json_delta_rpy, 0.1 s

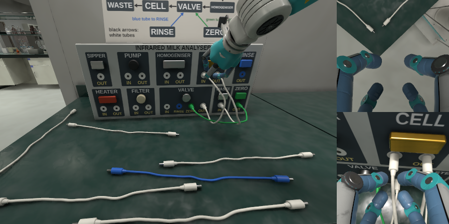R 625 -185 199, 77 7 -63, -39 -74 -55, 21, tips 0 -17 123, 17 0 123, 0 18 123, -18 0 123. L 330 300 336, 0 0 -100, 0 -100 0, 40, tips 0 27 123, 27 0 123, 0 -27 123, -27 0 123. Base. Head -5 26. Camera 168 -7 278, 90 -7 -44, -8 -100 0

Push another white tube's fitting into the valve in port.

{"right": {"position": {"x": -12.0, "y": -5.5, "z": 1.6}, "rotation": {"roll": -0.1, "pitch": 0.1, "yaw": 2.0}}}
